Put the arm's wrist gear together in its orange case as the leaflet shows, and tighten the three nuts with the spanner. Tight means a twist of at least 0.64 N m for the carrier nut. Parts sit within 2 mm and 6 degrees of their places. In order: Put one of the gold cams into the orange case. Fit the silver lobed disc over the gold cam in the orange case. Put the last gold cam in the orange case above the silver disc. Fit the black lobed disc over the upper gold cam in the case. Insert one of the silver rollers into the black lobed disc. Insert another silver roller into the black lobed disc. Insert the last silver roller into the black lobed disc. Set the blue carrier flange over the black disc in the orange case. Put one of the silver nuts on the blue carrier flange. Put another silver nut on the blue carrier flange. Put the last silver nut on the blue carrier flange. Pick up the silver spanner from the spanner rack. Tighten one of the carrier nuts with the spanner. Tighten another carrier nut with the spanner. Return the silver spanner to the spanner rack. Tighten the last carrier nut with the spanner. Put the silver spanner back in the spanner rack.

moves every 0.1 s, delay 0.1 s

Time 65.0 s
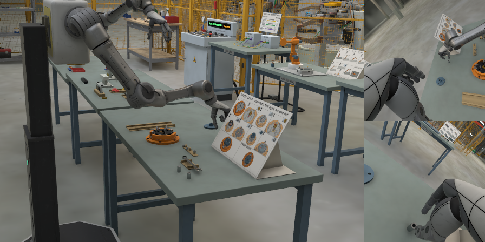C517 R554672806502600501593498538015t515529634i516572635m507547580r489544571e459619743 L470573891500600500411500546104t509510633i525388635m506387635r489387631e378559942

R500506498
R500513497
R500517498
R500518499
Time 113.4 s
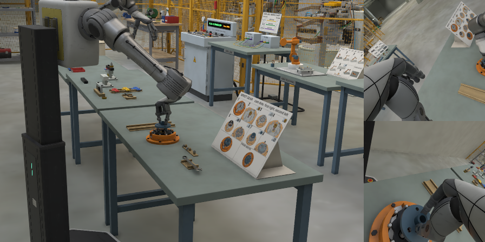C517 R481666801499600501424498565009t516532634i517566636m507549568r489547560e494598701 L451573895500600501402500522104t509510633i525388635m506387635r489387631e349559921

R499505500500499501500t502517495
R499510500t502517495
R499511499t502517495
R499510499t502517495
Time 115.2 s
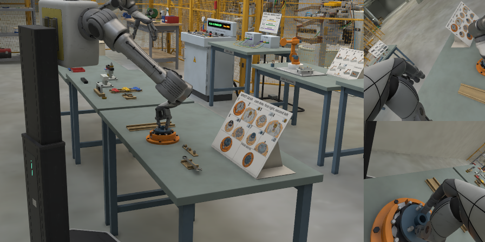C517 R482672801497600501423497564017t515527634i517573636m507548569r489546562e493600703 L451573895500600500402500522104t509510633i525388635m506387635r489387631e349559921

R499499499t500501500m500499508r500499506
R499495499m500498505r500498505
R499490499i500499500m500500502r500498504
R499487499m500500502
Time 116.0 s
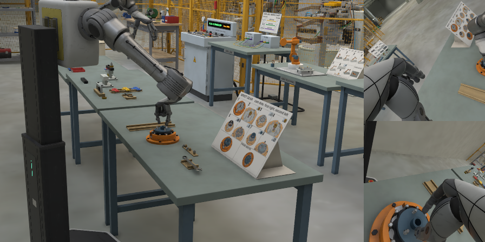C517 R481666801497600501423497564018t515527634i516575635m507546579r489544571e494598702 L450573895500600501402500522104t509510633i525388635m506387635r489387631e349559921

hold
R502495495500499500500t500503500i500497500
R506492489500497500500
R514491478500493500500t500509498i501492498m500500498r500500498
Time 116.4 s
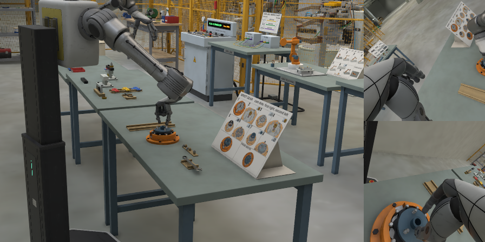C517 R483665799497600501422497562015t515529634i516573635m507547580r489544571e495596701 L450573895500600500402500522104t509510633i525388635m506387635r489387631e349559921

R522492469500491500500t500501500i500498500m499500501r500500501
R528494460500489500500t500504499i500496499m499500500r500499500
R531496455500487500500t499497501i499503501m500500502r500500501
R532498453500487500500
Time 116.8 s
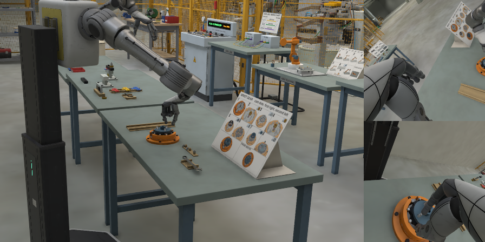C517 R494662783498600501413497549010t516532633i516570635m507547580r489543571e498587693 L451573895500600500402500522104t509510633i525388635m506387635r489387631e349559921

R532500453499487500500i500502501
R532503454499487499500
R532505454499487499500
R532508454499487500500
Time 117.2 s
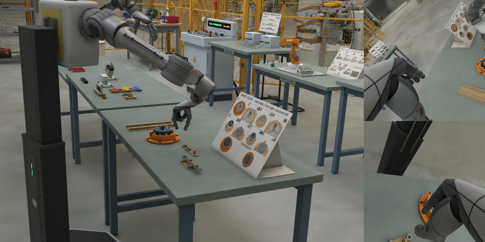C517 R508664763498600501405498531013t515530634i516572636m507547581r489544571e498580687 L451573895500600501402500522104t509510633i525388635m506387635r489387631e349559921

R530510456499487500500
R525514463499489499500
R518516472499492499500
R510515484499495500500
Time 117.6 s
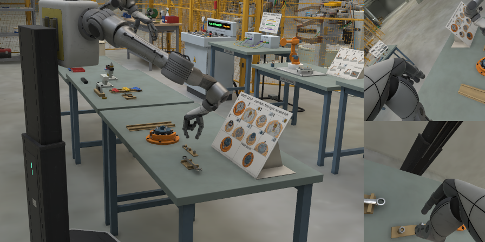C517 R519669748498600501401498516013t515530634i517572636m507547581r489544571e498579687 L451573895500600501402500522104t509510633i525388635m506387635r489387631e349559921

R503512494
R499507499
hold
R499499499
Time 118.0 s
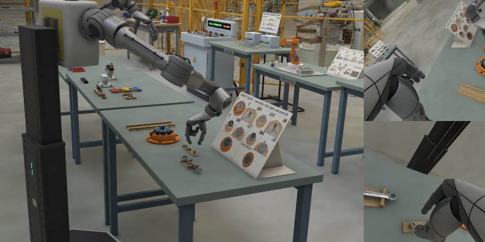C517 R520673746498600500401498514013t515530634i517572636m507547581r489544571e498581688 L451573895500600501402500522104t509510633i525388635m506387635r489387631e349559921

hold
R499500500
R499505500500500499500
R498512499
R498517499
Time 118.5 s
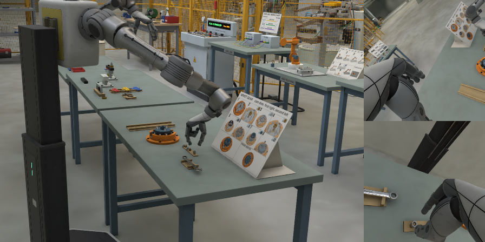C517 R520676746498600500401498514013t515530634i517572636m507547581r489544571e498583689 L451573895500600501402500522104t509510633i525388635m506387635r489387631e349559921

R499518500500499500500
R499515500
R499511500
R499506500
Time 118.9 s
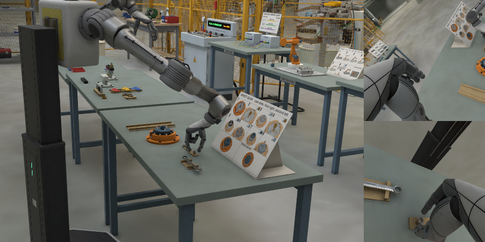C517 R520683746498600500401498513013t515530634i517572636m507547581r489544571e497587692 L451573895500600501402500522104t509510633i525388635m506387635r489387631e349559921

hold
hold
hold
Rt501504500i500496500
Rt501505500i500495500
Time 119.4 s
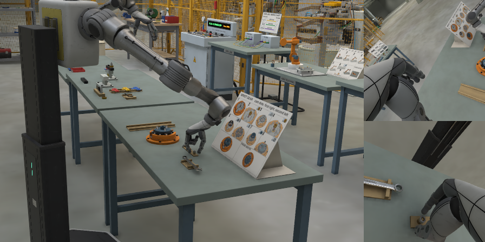C517 R520683746498600500401498513011t515532634i517570636m507547581r489544571e497588692 L451573895500600501402500522104t509510633i525388635m506387635r489387631e349559921

Rt501505500i500494500
Rt501504500i501494500
Rt501504500i501494500
Rt501504500i501494500
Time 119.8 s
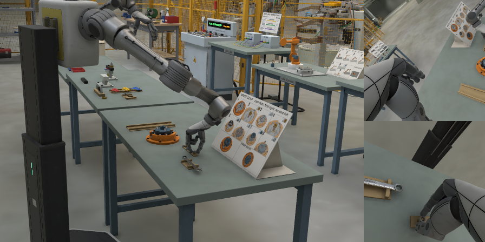C517 R520683746498600500401498513003t516536634i517564636m507547581r489544571e497588692 L451573895500600501402500522104t509510633i525388635m506387635r489387631e349559921

Rt500502500i500498500
Rt500503499i500495498m500500499
Rt500508497i501491496m500500496r500500497
Rt501508497
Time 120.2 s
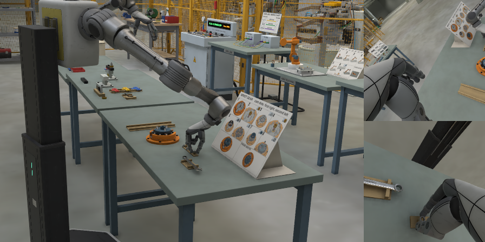C517 R520683746498600500401498513002t516537634i517562635m507547579r489544571e497588692 L451573895500600501402500522104t509510633i525388635m506387635r489387631e349559921

Rt501509497i502491497m500500496r500500497
Rt500509498m500500497r500500497
Rt500509498m500500497r500500497
Rt501509498m500500497r500500497
